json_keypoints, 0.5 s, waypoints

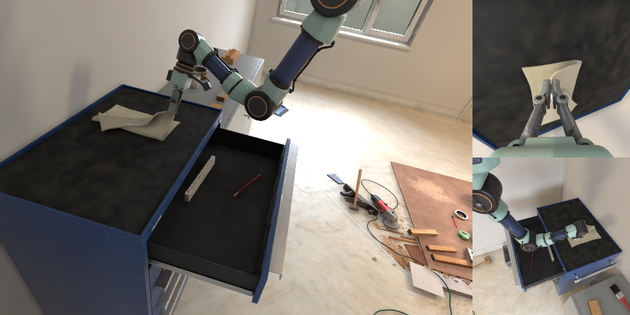R 420 -37 1032, 13 35 -93, -2 94 35, 2. Camera 60 784 1532, 10 -79 -61, -96 -24 15
{"arm": {"points": [404.3, -78.8, 1143.3, 420.1, -47.4, 1028.0, 419.7, -26.5, 1035.8]}}

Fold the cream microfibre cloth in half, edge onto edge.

{"arm": {"points": [412.7, -101.9, 1102.7, 413.9, -64.1, 988.4, 414.2, -45.5, 996.3]}}
